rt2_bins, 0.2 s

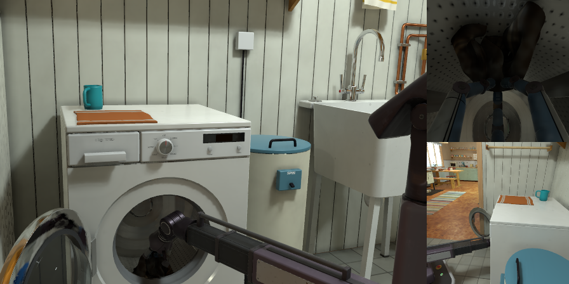R 818 -326 326, 58 -39 -72, 81 39 44, 15, tips 0 -14 144, 13 7 143, -15 9 145. Camera -2 979 1052, 40 -90 -19, -91 -41 3

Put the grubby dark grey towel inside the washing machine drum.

0 130 130 129 129 126 129 171 128 123 128 131 130 128 126 129 128
